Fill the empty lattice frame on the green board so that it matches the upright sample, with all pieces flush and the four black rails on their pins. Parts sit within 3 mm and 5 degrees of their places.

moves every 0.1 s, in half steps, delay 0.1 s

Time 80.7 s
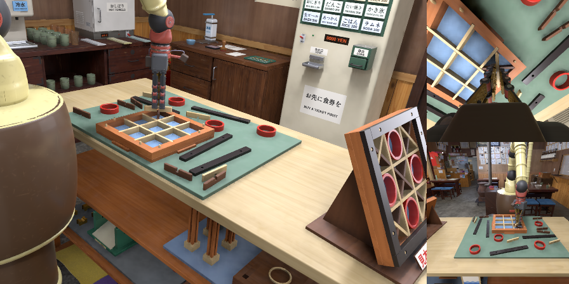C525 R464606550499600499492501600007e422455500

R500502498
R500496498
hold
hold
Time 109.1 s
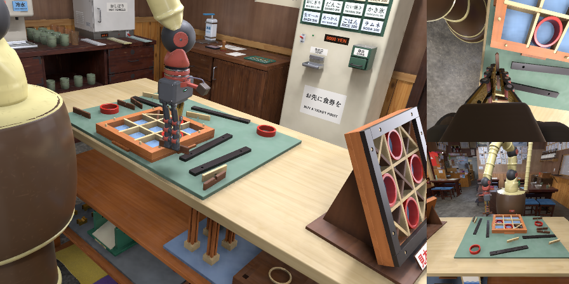C525 R483604477500600499541501591007e429447463

R459500607502466500500
R459498607502466500500
R457498609502466502500
R457498609504466502500
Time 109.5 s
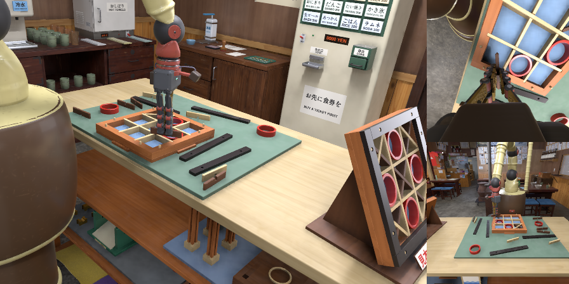C525 R474604502500600498514502599007e425447474

R461498603504468502500
R465500593504472500500
R472506575502478500500
R477514553502482502500
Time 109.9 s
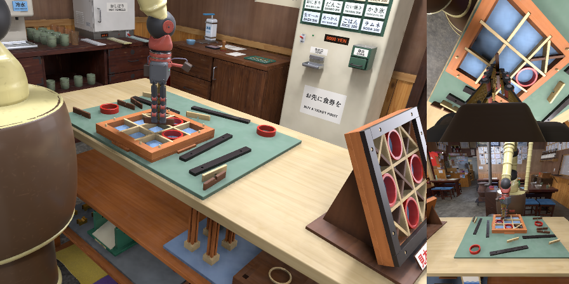C525 R467605519501600499497501600007e422448484

R487518530
R496518510
R498512498502498500500
hold
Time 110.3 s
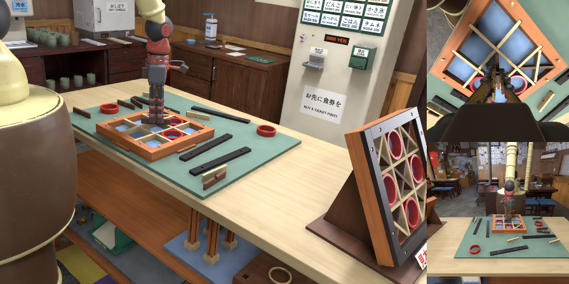C525 R466609523499600500493500600007e424451487

hold
hold
R500498500
hold
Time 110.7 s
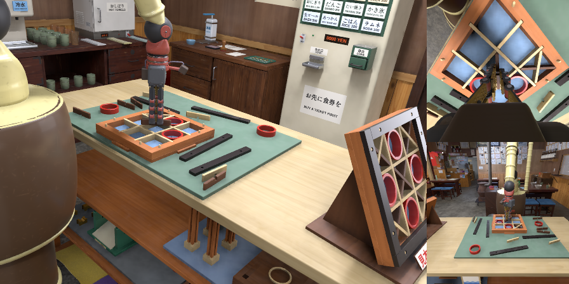C525 R466609523500600500492500600007e424451487

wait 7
R500498498
hold
hold
R500496498
hold
hold
hold
